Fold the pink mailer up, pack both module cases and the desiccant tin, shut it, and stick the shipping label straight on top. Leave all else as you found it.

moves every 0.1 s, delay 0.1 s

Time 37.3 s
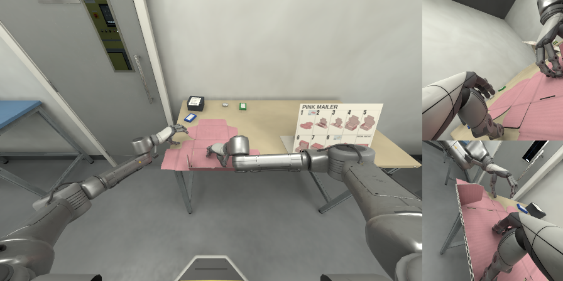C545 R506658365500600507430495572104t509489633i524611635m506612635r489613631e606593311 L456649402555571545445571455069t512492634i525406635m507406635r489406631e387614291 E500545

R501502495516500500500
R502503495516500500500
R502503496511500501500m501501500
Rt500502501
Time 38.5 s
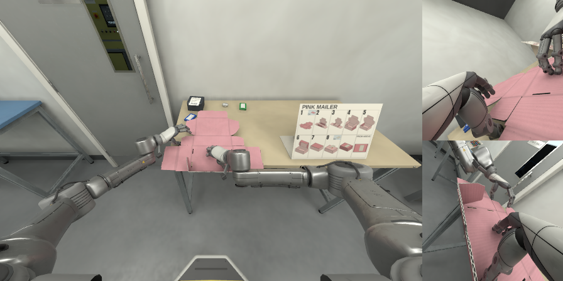C545 R506657364501596528430481569104t509489633i524611635m506613636r489613631e607602305 L464649403555571545445571455070t512493634i525406635m507406635r489406631e391615292 E500545

R501505503490500501500 Lt500499500
R500505504487500501500t500504501 L503500499
R501506503486500501500 L503498499499500499500
R501506503486500501500 L506489502494498497500t500498500
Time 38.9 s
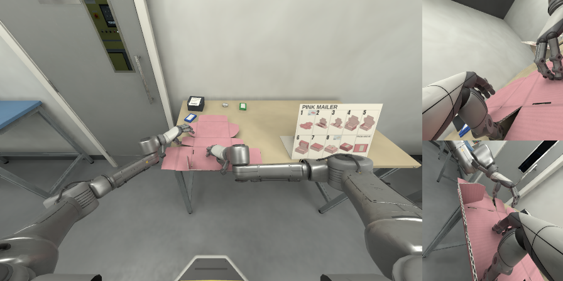C545 R506658365501599514430491571104t508488632i524611635m506612635r489613631e605594311 L465649403555571545445571455070t511493634i525406635m507406635r489406631e391615293 E500545

R501507502487500501500t501506502 L509479505489496495500t500500501i500498500m500498500r500498500
R501506501492500501500 L512477507485495493500t500502500i500497500m500497500r500496500
L515481508484494492500t500501500i500499500m500499500r500498500
Rt500503501m501501501 L519486508483494492500t500502500i500497500m500497500r500497500
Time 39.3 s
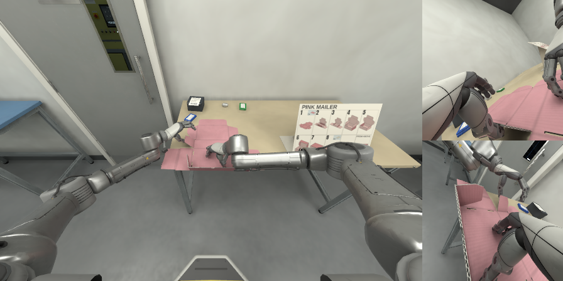C545 R505658366499600502430498572104t509491634i524611635m506612634r489613631e604589314 L470642405559573535455565439075t511496634i525404635m507404635r489403631e389608298 E500545

L521491508483494492500
Rt500502500 L521497508483494491500t500502500i500496500m500496500r500496500
L521504508483494491500r500498500
Rm501502502 L521511507483494492500t499504500i500495500m500495500r500496500
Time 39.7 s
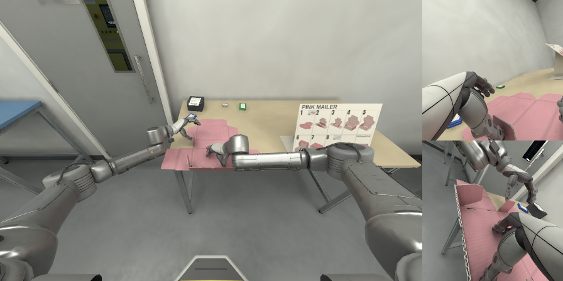C545 R505658366499600502430498572104t509491633i524611635m507612634r489613631e604590314 L479640408566572522469553421083t510499634i525400635m507400635r489400631e393603305 E500545

Rt500502501 L521517507484494492500t499504500r500496500
Rt500501501m500502502 L517523507484494492500
L512526506486495493500t500502500
Rm500503501 L506518504491496496500
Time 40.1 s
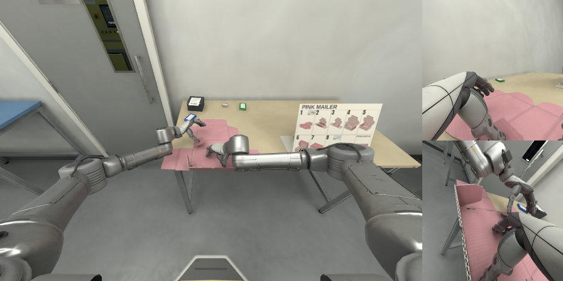C545 R505658366499600502430498572104t509492634i524611635m507611636r489613631e604590314 L486649411573567511480536409091t510504634i525397635m507397635r489396631e401603310 E500545

Lt500499500
R501508499t500499500 L500503499
hold
Rm500504501
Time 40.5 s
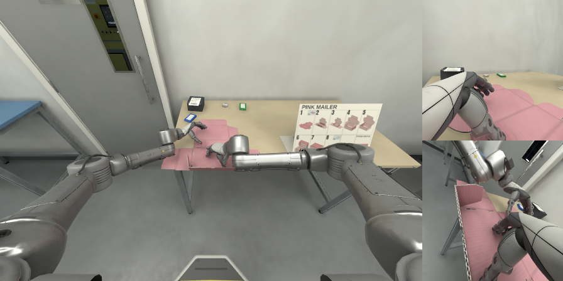C545 R505658366499600502430497572104t509491633i524611635m507611636r489613631e604590314 L486650411573567509482533407090t510503634i525397635m507397635r489396631e402603311 E500545

Rm500504500
Rm500505500 L500500500t500499500
Rt500499499 L495490501
L488480501501501500500
Rm500506501 L479476501501501500500
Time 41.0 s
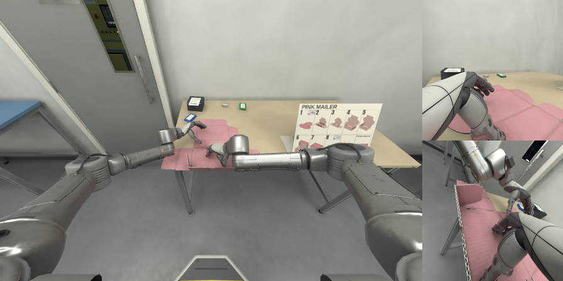C545 R505658366499600502430497572104t509490633i524611635m507612635r489613631e604590314 L483645411573567509481533408089t510502634i525397635m507397635r489396631e399600311 E500545

Rt500499500 L473482500
L468490500
Rt500501500m500506500 L466497498500500501500
L464499487499499507500
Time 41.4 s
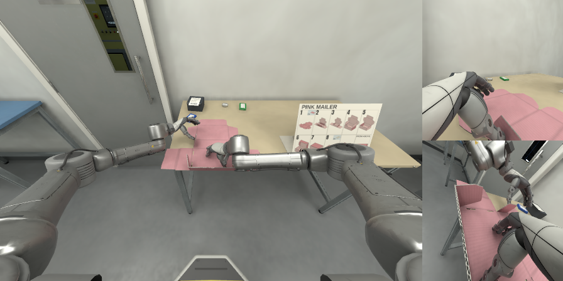C545 R505658366499600503430497572104t509490633i524611635m507612636r489613631e605590314 L472642411573568510481534408089t510502634i525397635m507397635r489396631e390594310 E500545

Rm499507500 L464498473499498514500
Rt500502500m499507500 L469496462499498518500
Rt500503501 L477498456498498519500
Rt501504501 L486500452498498520500
